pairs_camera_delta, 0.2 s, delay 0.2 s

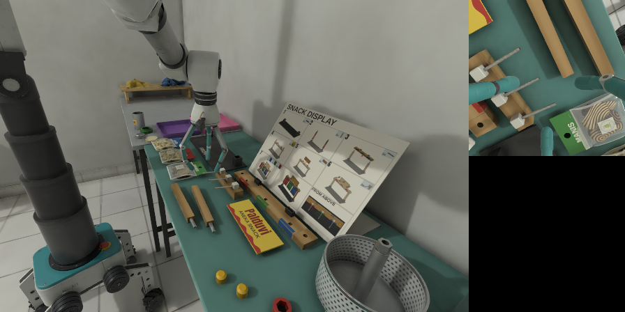R -92 27 696, -7 85 52, -84 -34 43, 73, tips 0 -43 199, 37 22 199, -37 21 199. Base. Camera 441, 4 -89 -45

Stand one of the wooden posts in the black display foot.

position x=+4 y=+39 z=-51 rotation rx=+2.7 ry=-24.3 rz=-15.1 grip=+1 thumb thumb_x=+0 thumb_y=-1 thumb_z=+0 index index_x=+0 index_y=+0 index_z=+0 middle middle_x=+0 middle_y=+0 middle_z=+0 | base forward=+0 left=+0 turn_left=+0.0
